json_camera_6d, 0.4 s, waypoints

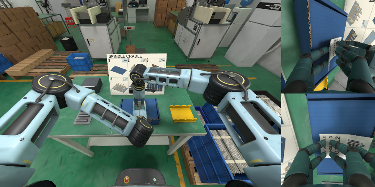R -9 55 588, 0 65 76, 2 76 -65, 8, tips 18 -13 131, 19 11 131, -19 11 131, -19 -12 131. L -6 109 529, -3 -9 100, -7 -99 -9, 16, tips 18 27 130, 19 -5 129, -19 -5 128, -19 29 131. Base. Head 0 47. Camera 554, 0 -68 -73
{"right": {"position": [-0.009, 0.055, 0.588], "rotation": [1.000, -0.015, 0.017, 0.022, 0.757, -0.653], "gripper": 0.008, "thumb": [0.018, -0.013, 0.131], "index": [0.019, 0.011, 0.131], "middle": [-0.019, 0.011, 0.131], "ring": [-0.019, -0.012, 0.131]}, "left": {"position": [-0.006, 0.109, 0.529], "rotation": [-0.997, 0.068, -0.022, -0.066, -0.993, -0.093], "gripper": 0.016, "thumb": [0.018, 0.027, 0.130], "index": [0.019, -0.005, 0.129], "middle": [-0.019, -0.005, 0.128], "ring": [-0.019, 0.029, 0.131]}, "base": [0.000, 0.000, 0.000], "head": [-0.002, 0.819]}

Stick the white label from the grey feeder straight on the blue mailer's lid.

{"right": {"position": [-0.009, 0.059, 0.594], "rotation": [1.000, -0.017, 0.015, 0.022, 0.760, -0.650], "gripper": 0.012, "thumb": [0.018, -0.012, 0.131], "index": [0.019, 0.015, 0.133], "middle": [-0.019, 0.014, 0.132], "ring": [-0.019, -0.012, 0.131]}, "left": {"position": [-0.005, 0.126, 0.511], "rotation": [-0.997, 0.068, -0.022, -0.066, -0.994, -0.092], "gripper": 0.016, "thumb": [0.018, 0.027, 0.130], "index": [0.019, -0.005, 0.129], "middle": [-0.019, -0.005, 0.128], "ring": [-0.019, 0.029, 0.131]}, "base": [0.000, 0.000, 0.000], "head": [-0.002, 0.819]}
